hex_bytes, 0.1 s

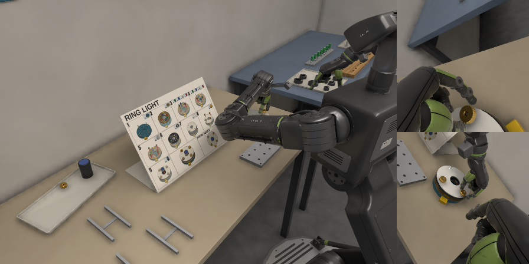R 534 575 1184, -1 100 -1, -98 -1 20, 72, tips 15 -12 123, 15 105 124, 7 44 75, -10 40 67, -21 39 59. L 293 706 1245, 0 100 0, -22 0 -97, 4, tips -1 -34 124, 31 -61 125, 7 -45 72, -10 -41 65, -22 -40 58. Base. Camera 1614, -1 55 83, 100 2 0

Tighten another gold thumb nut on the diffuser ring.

80080080080080080040E800800800800800800800800800800800800800800800800800800800800800D8784E81D7FA7A87E3800800800800800800800800800800800800800
